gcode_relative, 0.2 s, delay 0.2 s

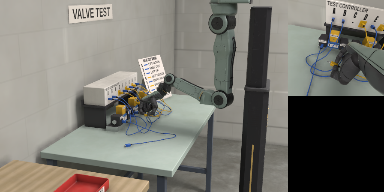R 507 -11 73, 1 43 -90, 97 -21 -8, 1, tips 23 40 128, 26 68 131, 8 54 76, -14 52 67. Base. Camera -183 2071 748, 31 -92 -24, -95 -32 -1

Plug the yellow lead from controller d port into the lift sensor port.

G91 G1 X15.2 Y6.3 Z6.8 A-0.6 B0.1 C-10.5 S0.0
